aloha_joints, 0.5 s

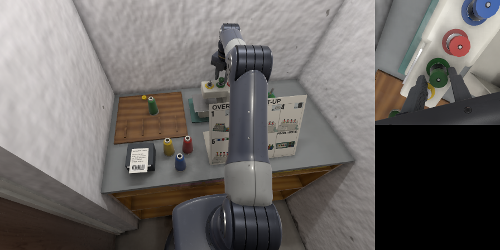R joints 10 65 34 0 80 -146, 696 -109 223, 0 0 -100, -69 -72 0, 37. Torso joints 591. Base. Head -7 54. Camera 15 144 818, 58 -7 -81, -13 -99 0
[0.169, 1.142, 0.602, -0.002, 1.399, -2.549, 0.34, 0.591, 0.000, 0.000, 0.000, -0.127, 0.942]

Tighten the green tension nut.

[0.166, 1.142, 0.606, -0.004, 1.395, -2.207, 0.13, 0.591, 0.000, 0.000, 0.000, -0.126, 0.941]
